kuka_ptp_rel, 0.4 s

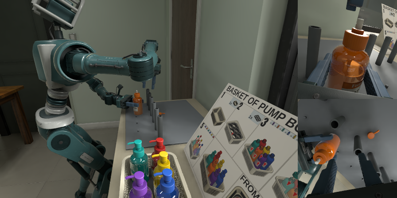R joints 84 65 -74 117 -81 102 16, 378 -272 996, -9 5 -99, 60 -80 -9, 40. L joints 40 8 -95 100 -52 -37 -88, 339 -227 895, 51 -86 0, -86 -51 0, 53. Torso joints 380. Base. Camera -114 -1010 1241, 52 78 -34, 82 -57 -4

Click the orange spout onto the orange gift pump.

R: PTP_REL {A1 -1.10, A2 0.34, A3 0.59, A4 -3.05, A5 -0.35, A6 0.01, A7 -19.10}
L: PTP_REL {A1 0.05, A2 0.00, A3 0.00, A4 0.06, A5 0.10, A6 -0.03, A7 -0.07}
L: GRIP(43.7)
